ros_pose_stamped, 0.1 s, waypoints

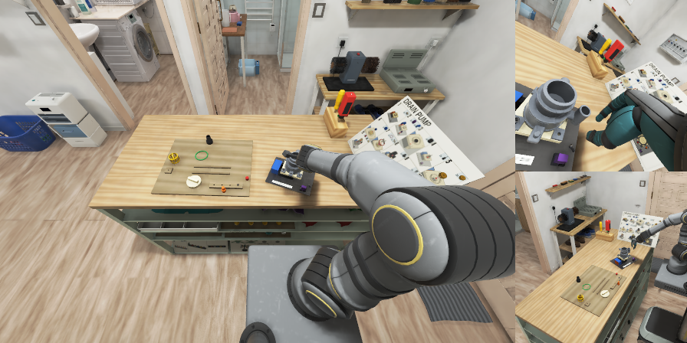R 438 -45 142, 14 0 -99, 71 -70 10, 10, tips 12 23 105, 13 56 106, 5 37 63. Base. Head 0 53. Camera 13 159 676, 60 0 -80, 0 -100 0
pose: {position: {x: 0.4384, y: -0.0455, z: 0.1418}, orientation: {x: 0.919, y: 0.389, z: 0.063, w: 0.028}}
gripper: {position: 0.0105}
thumb: {thumb_x: 0.0123, thumb_y: 0.0230, thumb_z: 0.1046}
index: {index_x: 0.0125, index_y: 0.0555, index_z: 0.1058}
middle: {middle_x: 0.0053, middle_y: 0.0366, middle_z: 0.0626}
base: {forward: 0.0000, left: 0.0000, turn_left: 0.000}
head: {pan: -0.001, tilt: 0.924}

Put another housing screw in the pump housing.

pose: {position: {x: 0.4463, y: -0.0570, z: 0.1459}, orientation: {x: 0.863, y: 0.502, z: 0.055, w: 0.029}}
gripper: {position: 0.0106}
thumb: {thumb_x: 0.0123, thumb_y: 0.0235, thumb_z: 0.1046}
index: {index_x: 0.0124, index_y: 0.0558, index_z: 0.1058}
middle: {middle_x: 0.0053, middle_y: 0.0365, middle_z: 0.0616}
base: {forward: -0.0001, left: 0.0006, turn_left: 0.000}
head: {pan: 0.001, tilt: 0.924}
